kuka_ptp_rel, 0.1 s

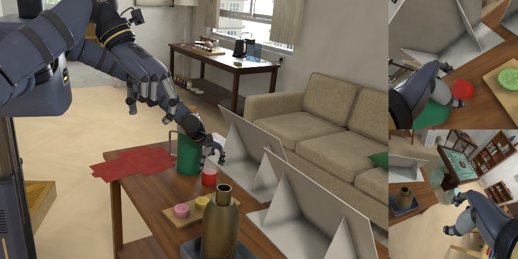R joints 102 101 -66 127 77 -102 56, 351 -483 521, -1 0 -100, 79 -61 0, 65, tips 15 7 124, 24 86 126, 6 86 126, -10 40 66, -22 39 60. L joints 64 11 -97 60 32 -64 94, 644 71 91, 0 0 -100, -93 -38 0, 82, tips 15 2 124, 24 -95 125, 6 -95 125, -10 -40 66, -21 -39 60. Torso joints 819. Camera 297 -1121 749, 20 90 -38, 98 -20 5

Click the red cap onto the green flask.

R: GRIP(64.2)
